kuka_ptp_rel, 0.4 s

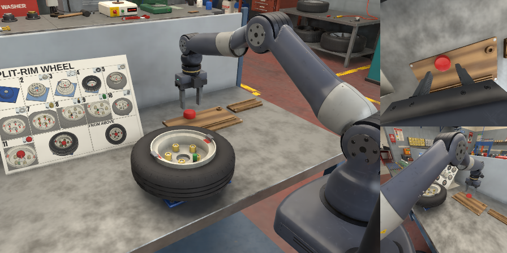R joints -4 67 34 0 78 6, 707 44 71, 0 0 -100, -4 -100 0, 59. Torso joints 530. Base. Camera -202 661 573, 73 -49 -48, -55 -83 2

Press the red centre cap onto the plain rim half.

PTP_REL {A1 -0.15, A2 0.78, A3 0.68, A4 0.00, A5 -1.46, A6 0.16}
